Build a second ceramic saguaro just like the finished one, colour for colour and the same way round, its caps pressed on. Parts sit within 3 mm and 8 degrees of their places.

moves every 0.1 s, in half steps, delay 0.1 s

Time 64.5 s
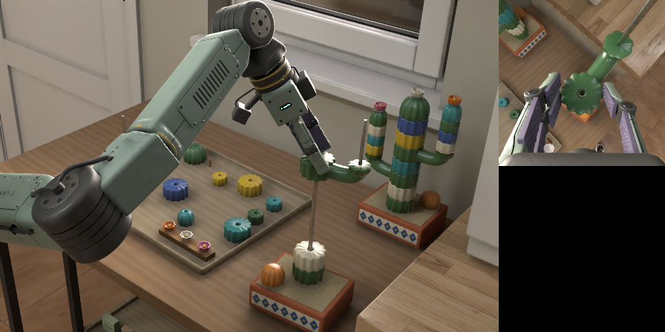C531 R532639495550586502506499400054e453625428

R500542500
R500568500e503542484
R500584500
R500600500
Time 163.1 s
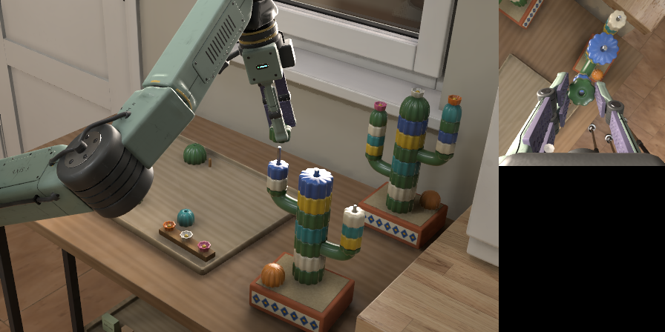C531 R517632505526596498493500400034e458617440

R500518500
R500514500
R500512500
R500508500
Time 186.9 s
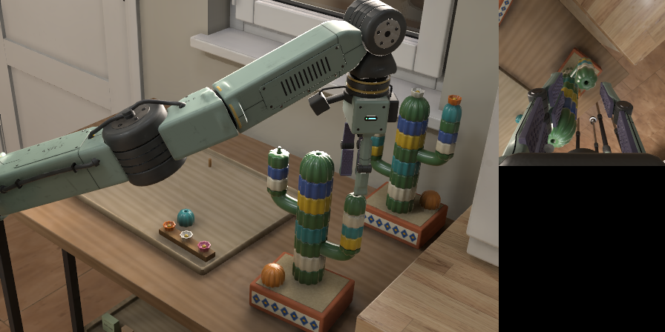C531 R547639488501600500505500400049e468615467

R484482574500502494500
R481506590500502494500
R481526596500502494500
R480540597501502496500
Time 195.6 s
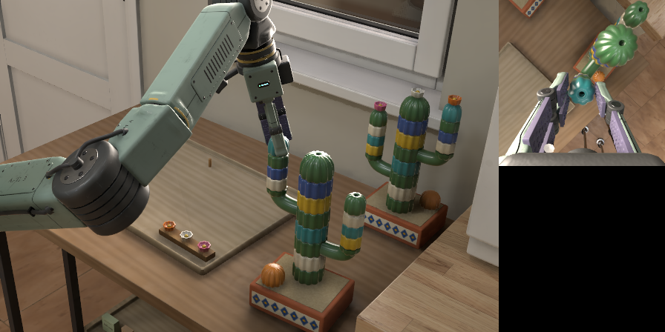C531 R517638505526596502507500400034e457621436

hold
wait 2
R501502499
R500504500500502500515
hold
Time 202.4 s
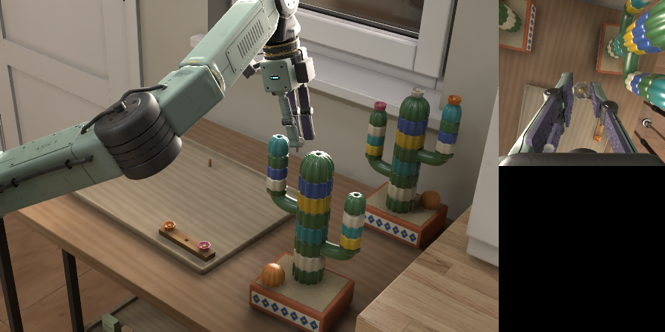C531 R528642521523597489457500409023e464614459

R515438411499476499500e486504455
R515438409500476500500e494518459
R515444411499476501500e493510466
R512454427497480500500e493502478
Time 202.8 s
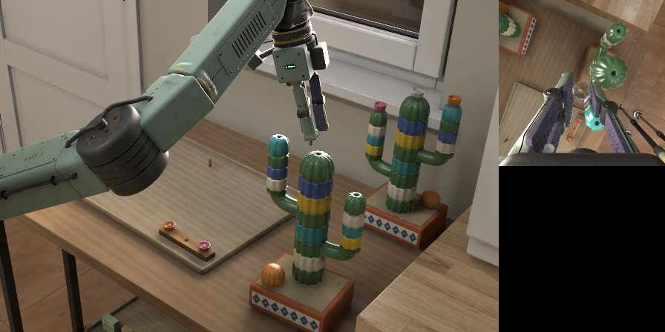C531 R531629502525597494475500403023e462615449

R509466449497486500500e498506490
R506482470e501508496
R502496491500498500500
hold
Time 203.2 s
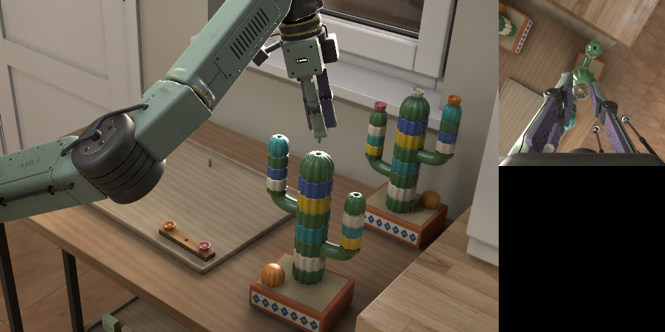C531 R532624495525597495482500402023e461616448

hold
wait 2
R499514501e494498492
R499526499e495504485
R499528499e496508483
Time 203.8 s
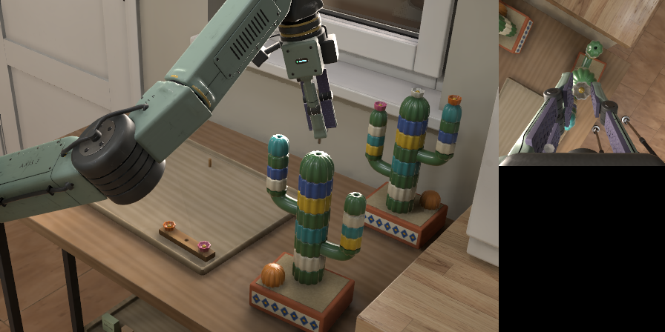C531 R532626495526597494481499402023e461616446

R500522500e495502488
R500518500e497500492
R500516500
R500512500
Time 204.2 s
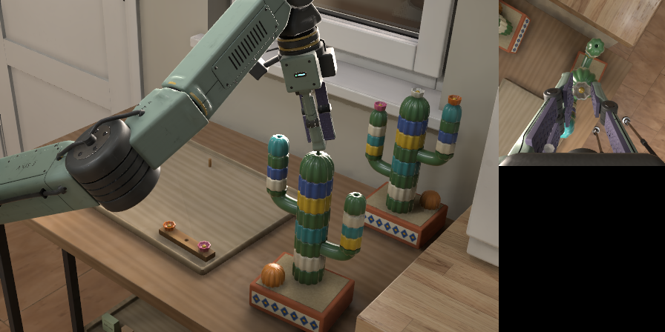C531 R532631495526597495481499402023e460617443

R500504500
hold
hold
R500500500500500500516
hold
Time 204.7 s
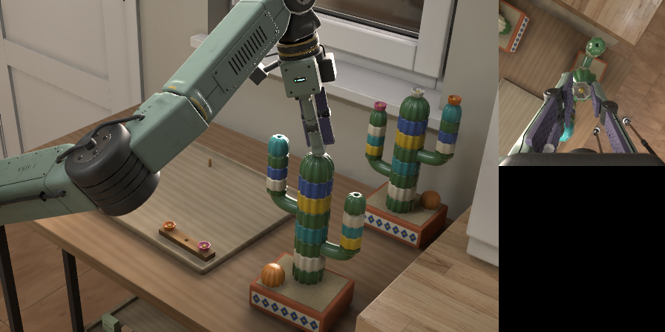C531 R532632495525597495481500402023e460618443

hold
hold
hold
hold
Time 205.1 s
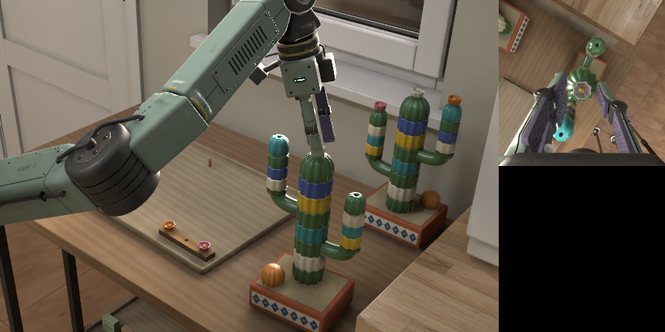C531 R532632495525597495481500402039e460618443

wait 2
R495484506
R489470515e505490518
R486474530500504500500e510492528
R487492547500508500500e513496530
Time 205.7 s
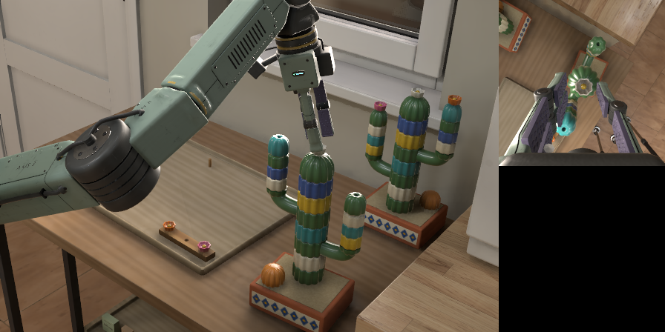C531 R530628497525597495481500402039e461616446

R488516567500514500500
R489536581500518500500
R492554590500518500500
R493560588500518500500
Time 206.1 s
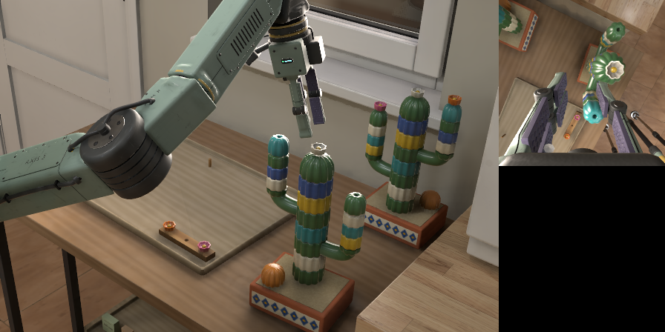C531 R528633512525597492470500404039e465617455

R487566583500520500500
R479572578500520500500
R469578564500520500500e514522521
R457580550503520500500e510522507
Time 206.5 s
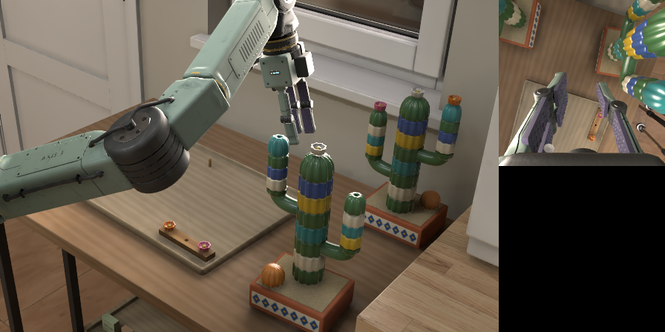C531 R524648529523596488457499410039e470622464

R442582531503520500500e502514489
R434580513501518501500e495504476
R427574494500520500500e492506464
R422570479501520501500
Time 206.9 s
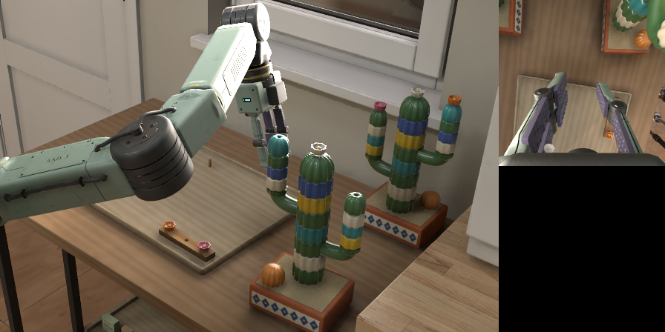C531 R512665535522596485444499417039e469624459

R421568472501520501500
R420568469501520501500
R425564470501520501500
R426564468500520503500
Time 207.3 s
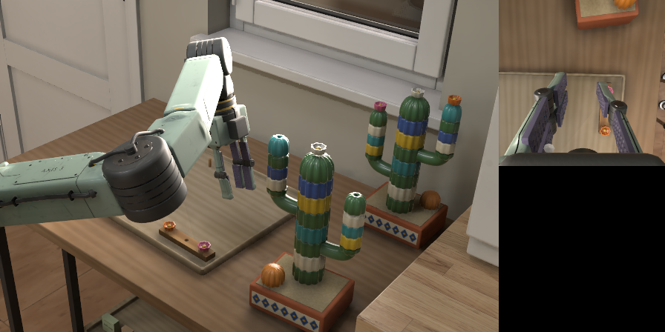C531 R497678530520596483434501425039e468628452

R444554476500516503500
R462542482499512501500
R481524491
hold
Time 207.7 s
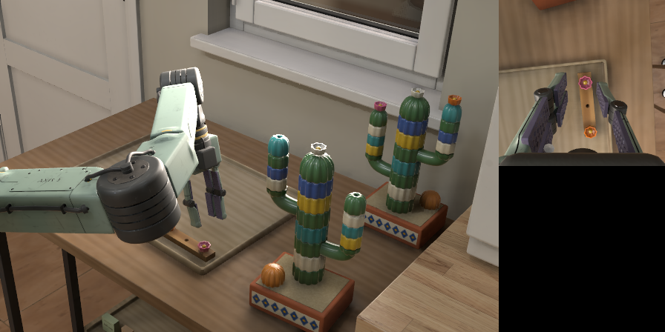C531 R484691524518596480425500434039e467632447

hold
hold
R501516499
R504534498
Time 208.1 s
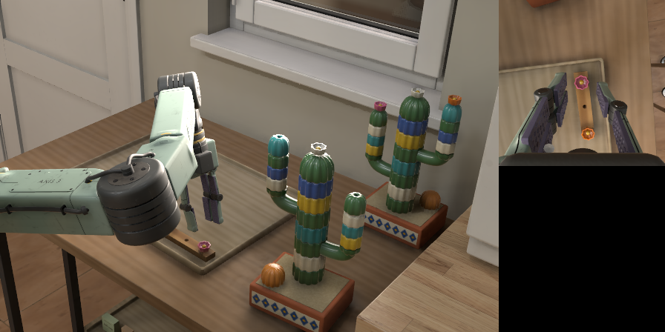C531 R483692524517596480424500434039e467632446

R504546498
R501546499
R500538500
R500528500503500500480
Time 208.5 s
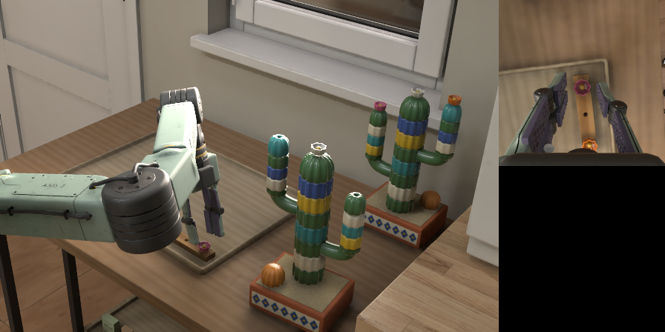C531 R484700524517596480424499435039e468636446

R500516500
R501506499500500500500
R500502500
hold
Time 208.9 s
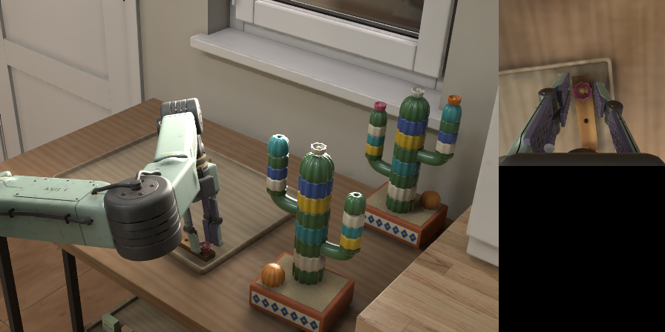C531 R484704524517597480424500435024e469638446

hold
hold
hold
R500480500
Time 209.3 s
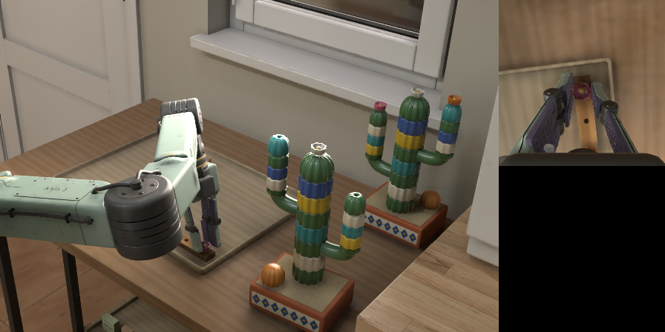C531 R484704524517597480424500435023e469638446

R500456500
R500436500
R503426500500498500500
R516426503
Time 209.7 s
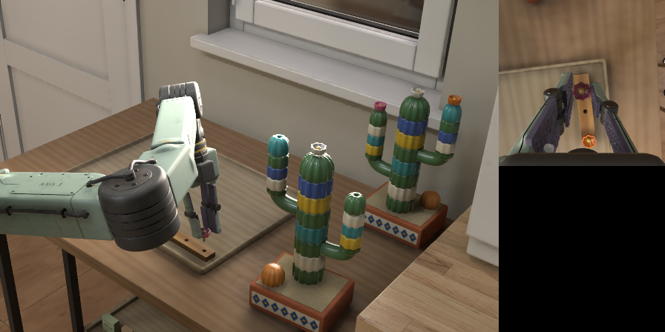C531 R484692524517597481425500434023e467632446

R533430508500498500500
R553434513
R570434518500498500500
R580438518499496499500
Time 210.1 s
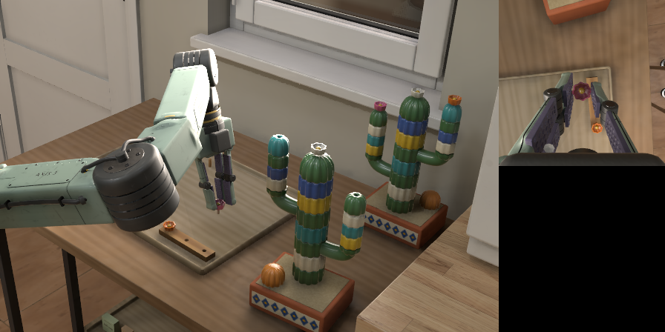C531 R493679526517597481425500433023e466627448

R586442521499496499500
R587446520499496499500
R590446517500496497500
R590444508
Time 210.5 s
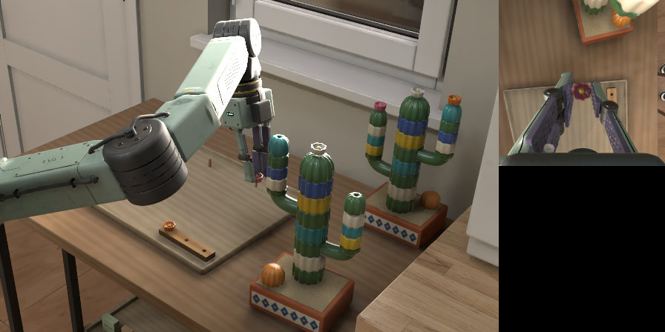C531 R514664531517597481428499431023e469622460

R585442498500496497500
R584438484
R578438468500496497500
R565438451
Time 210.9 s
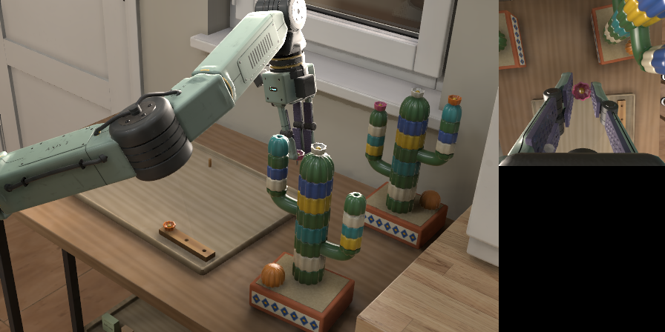C531 R531652528517597482429499429023e469618469

R556438438500496497500
R546440425
R535446419499498499500
R529448411499498499500
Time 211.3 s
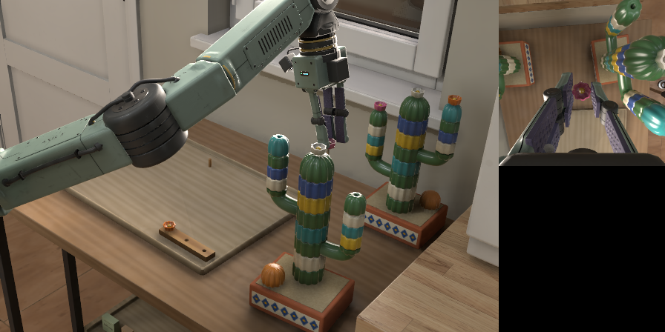C531 R541639512518597483431500428023e467613468

R524452408500496500500
R521464408
R520476413499498499500
R517496427499498499500
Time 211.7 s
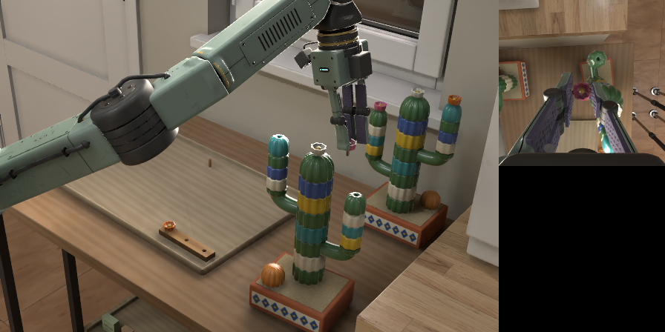C531 R546631493519597483432500426023e464610463

R513516447
R508534467
R505540483500498500500
R501528493500498500500
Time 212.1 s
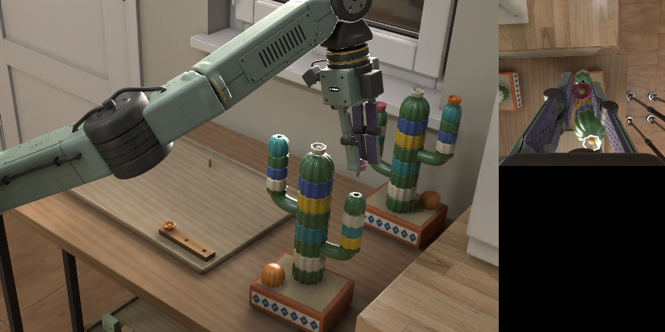C531 R548636485519597483433500425023e463613456

hold
R500500500
hold
R500502500
R500514500
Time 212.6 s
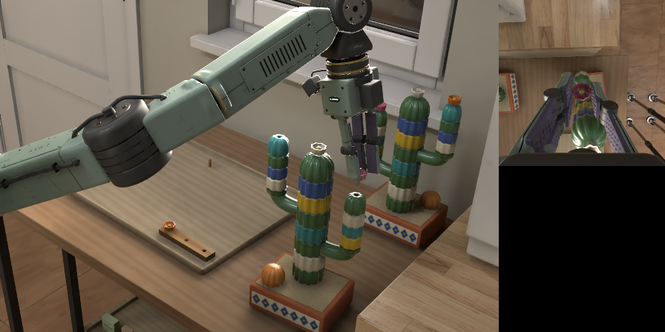C531 R548638485519597483434500425023e463614455

R503526500
R503528500
R500522500
R499518501
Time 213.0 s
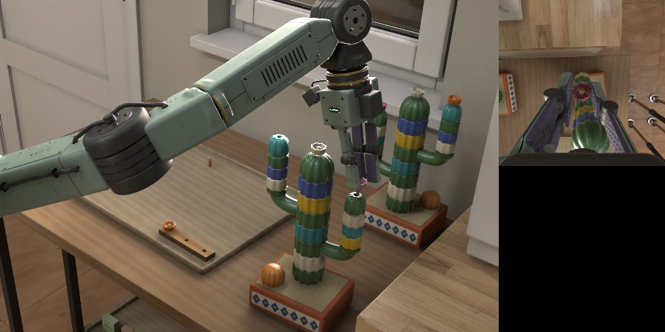C531 R548643485519597483434500425023e463616452

R500518500
hold
hold
hold
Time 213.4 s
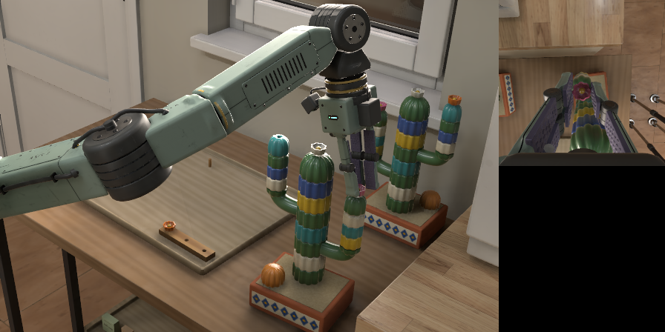C531 R548645485519597483434500425023e464617451

hold
R499500499500500500516
hold
hold
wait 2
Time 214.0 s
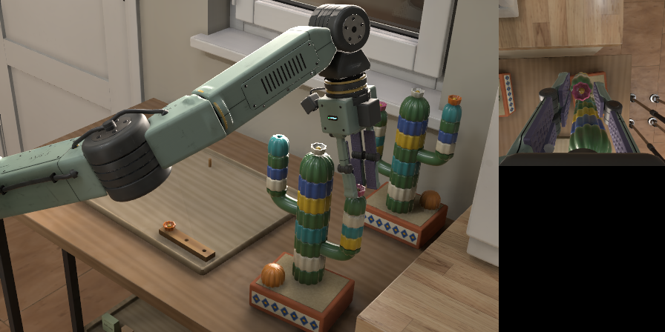C531 R548645484519597483434500425039e463617451

hold
hold
hold
R508484488
R516470477
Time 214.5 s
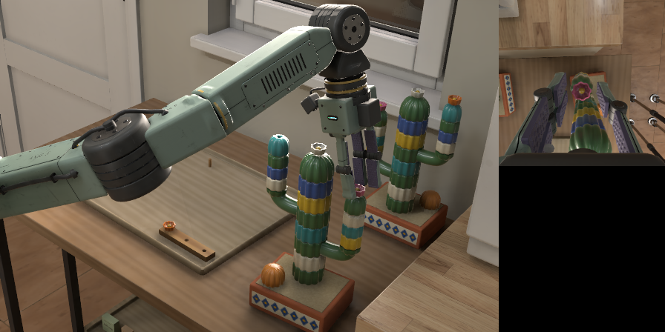C531 R548645484519597483434500425039e463617451

R507466471
R490472472e492494488
R462484474e486510455
R437498478e475518429
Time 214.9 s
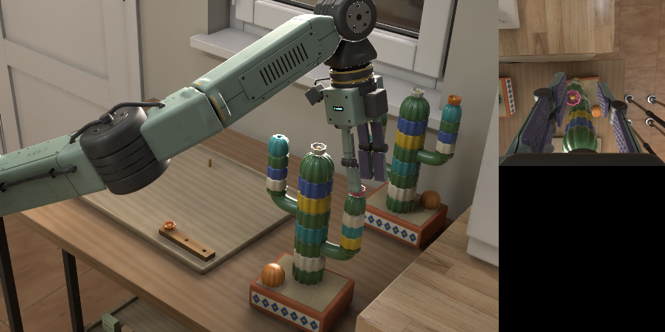C531 R546638478519597483434500425040e462616449

R414514485500494500500
R398524494500488500500e446506408
R394532498500484503500e442508415
R391538504500482503500
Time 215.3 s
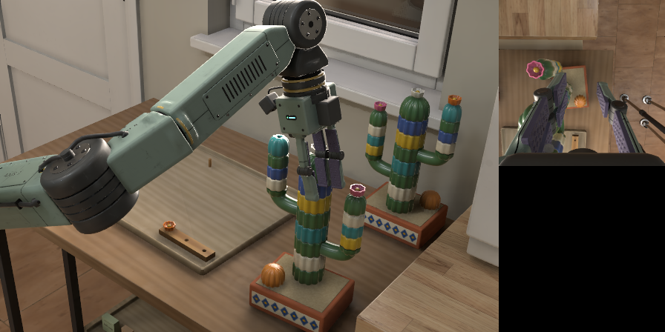C531 R526642476522596484439501420039e451618430

R394540513500482503500
R396542522500484503500e455510451
R401542535502484504500e463506464
R407544543502484504500
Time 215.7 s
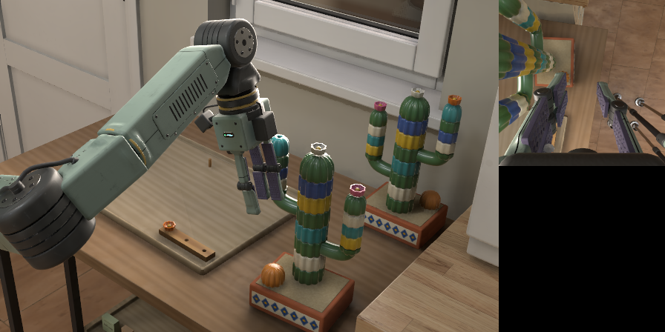C531 R507650479524596486449500414039e443621420

R414546554502484504500
R417544565500482503500
R425544578500482503500
R435542584500484503500
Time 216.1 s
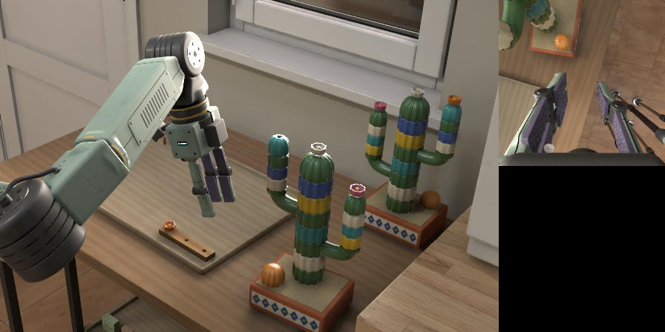C531 R487660493525596489461500408040e442623417

R444542592500482503500
R451540593501482501500
R457540596501482501500
R460540596501484501500
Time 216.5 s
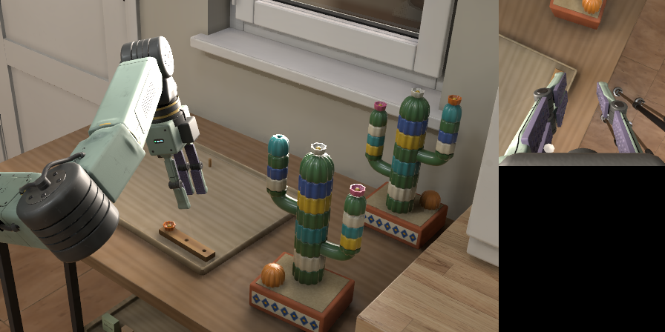C531 R476669513525596492473499404040e452622429

R462546595501484501500
R462552593501482501500
R465560587501482501500
R471564574503484500500
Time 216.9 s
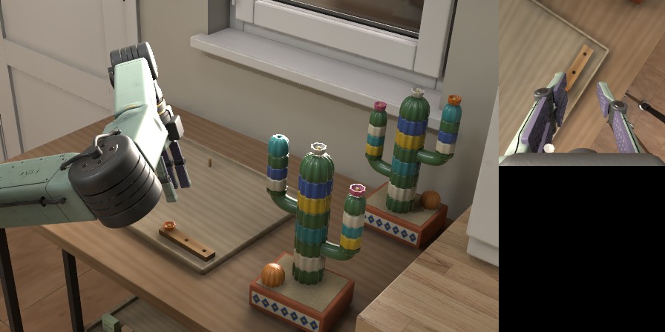C531 R468680533526597495485499401040e463622446

R480564552503486500500
R487556529501488501500
R494534513
R500510503
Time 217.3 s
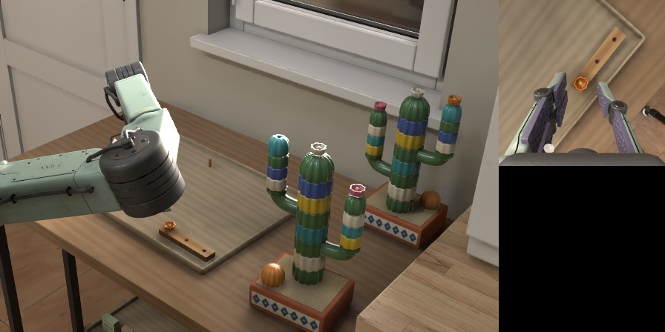C531 R465691541526597498493499400040e468626454

hold
hold
R500518500
R499536499
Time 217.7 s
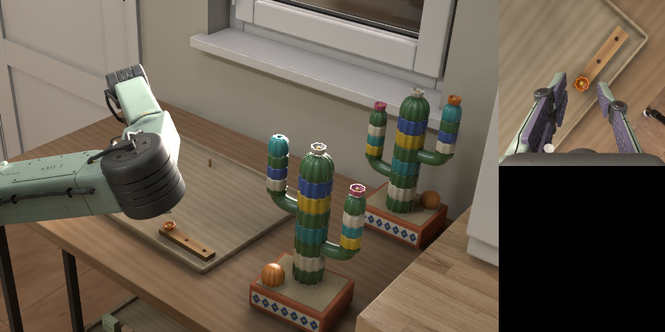C531 R465693540525597498493500400039e468626453

R499546499
R500546500500502500500
R500538500
R500528500501500499480
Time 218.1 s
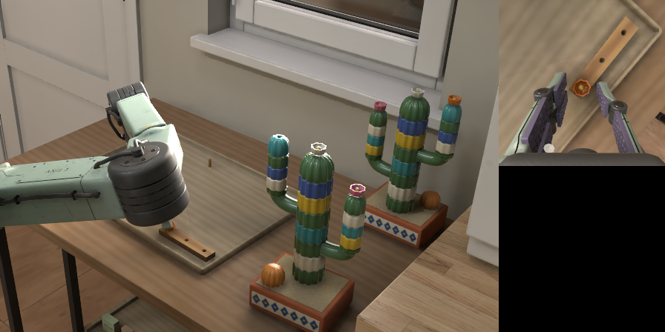C531 R465702540525597498493500400040e470630455

R500516500
R500506500500500500500
hold
hold
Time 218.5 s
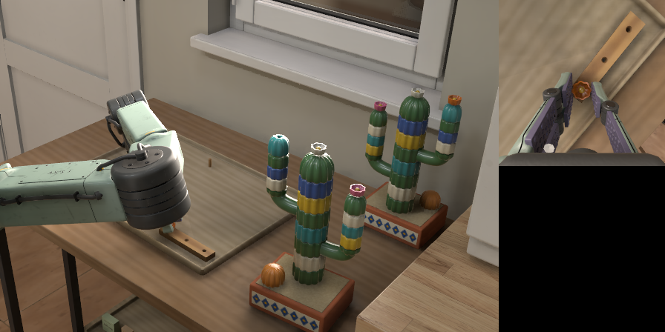C531 R465704540526597498493500400023e470631455

hold
R501482499
R501462499
R504452496
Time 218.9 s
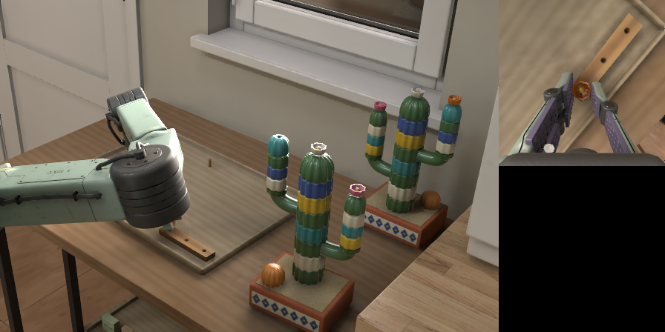C531 R465700540526597498493500400023e469629454

R512450492500498500500
R526440483
R540428474500496500500
R548424468
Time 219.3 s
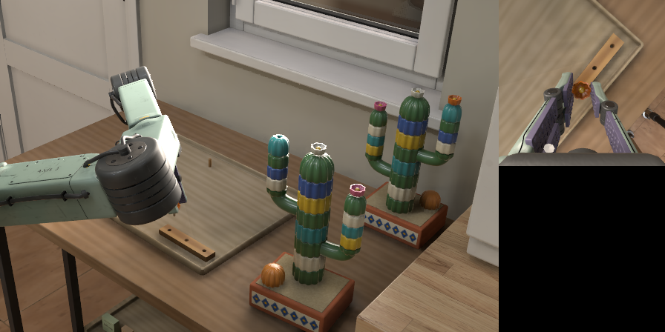C531 R470687537526597499495501400023e465625448

R555422463497496500500
R555422463499496499500
R555422463500496500500
R556422462500496500500
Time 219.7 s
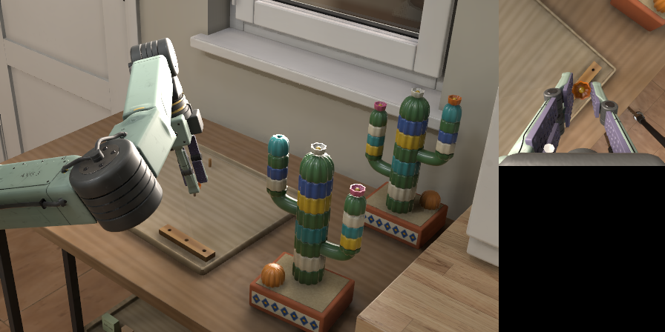C531 R482670529525597500498500400023e460622440

R557422460499496499500
R556424462499496499500
R557422460499496499500
R557422460499496499500
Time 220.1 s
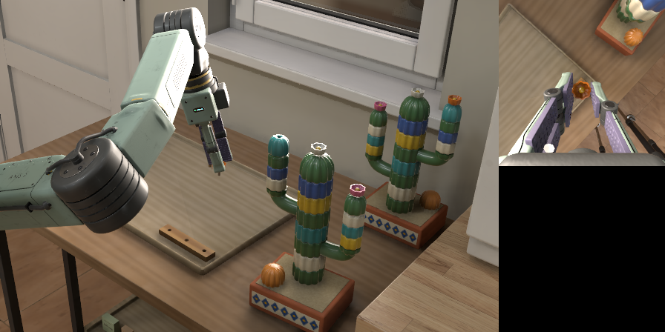C531 R492655521525597500501500400023e457620436

R556424462499496499500e499494504
R558422463500496500500e506498511
R558424463500496500500e508496515
R556424462499496499500e511494521
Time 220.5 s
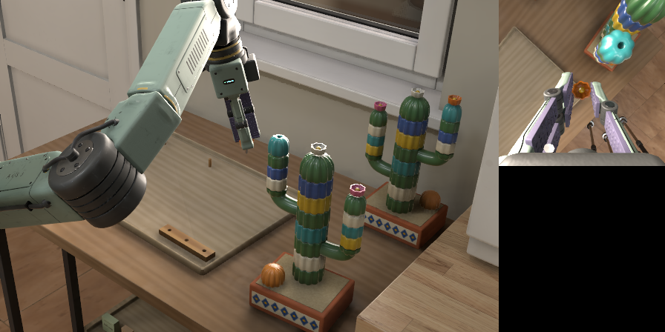C531 R506636512525597502504501400023e457617438

R553430465e510490525
R545442471499498499500e510492525
R534456477e507492519
R519476488499498499500
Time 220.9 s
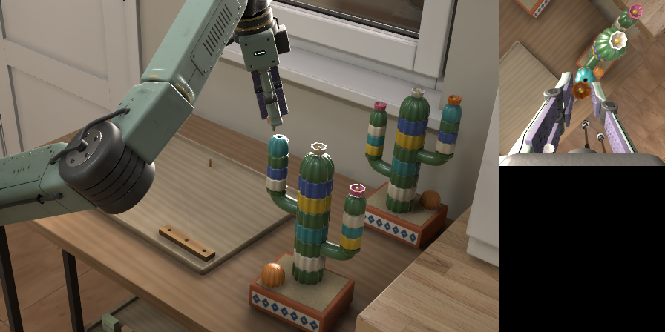C531 R515624506525597502506500400023e458616442

hold
hold
hold
R500516500
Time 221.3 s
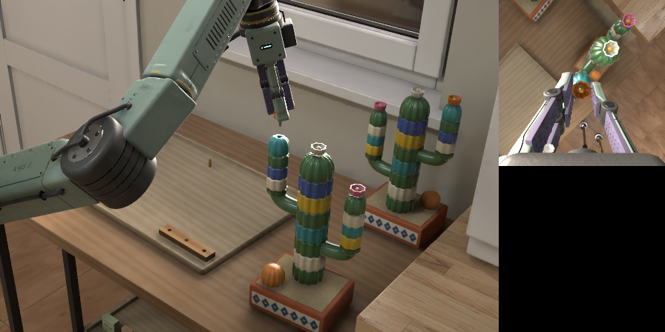C531 R517623505525597501507500400023e459615443

R499530501e493508483
R499530501e493506483
R499520501e495506488
R500518500e495502490
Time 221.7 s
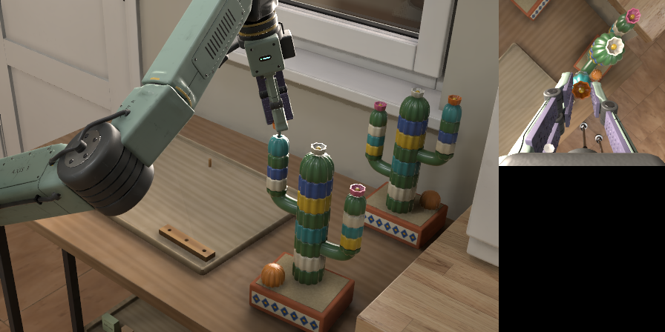C531 R516628505525597501507500400023e458617441

R501518499e492502488
R500510500e495498493
hold
hold
